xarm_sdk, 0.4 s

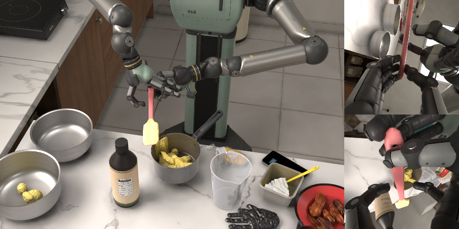R 658 -97 223, 19 43 -88, -18 90 40, 45, tips 0 -33 129, 23 102 129, 0 30 131, -23 101 131. L 585 -118 234, 51 -85 -11, 19 -2 98, 3, tips 0 10 144, 23 -9 147, 0 -10 147, -23 -3 145. Camera 1923 233 1354, -73 -15 -67, -20 98 0
right.set_servo_cartesian([658.3, -97.3, 222.5, 155.4, 14.4, -175.3])
right.set_gripper_position(305)
right.move_thumb(0.0, -32.6, 128.7)
right.move_index(23.0, 102.4, 129.2)
right.move_middle(0.0, 30.3, 130.9)
right.move_ring(-23.0, 100.6, 131.0)
left.set_servo_cartesian([584.8, -118.5, 233.5, 96.5, 8.7, 31.8])
left.set_gripper_position(19)
left.move_thumb(0.0, 10.2, 143.8)
left.move_index(23.0, -9.2, 146.8)
left.move_middle(0.0, -10.3, 146.8)
left.move_ring(-23.0, -3.5, 144.9)

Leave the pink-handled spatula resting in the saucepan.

right.set_servo_cartesian([664.8, -133.5, 262.1, 155.4, 14.4, -175.3])
right.set_gripper_position(306)
right.move_thumb(0.0, -32.9, 129.1)
right.move_index(23.0, 102.5, 129.1)
right.move_middle(0.0, 29.9, 131.0)
right.move_ring(-23.0, 102.8, 128.8)
left.set_servo_cartesian([584.8, -118.4, 233.7, 96.5, 8.6, 31.8])
left.set_gripper_position(0)
left.move_thumb(0.0, -15.3, 128.5)
left.move_index(23.0, 8.4, 138.6)
left.move_middle(0.0, 8.7, 137.9)
left.move_ring(-23.0, 5.6, 140.8)
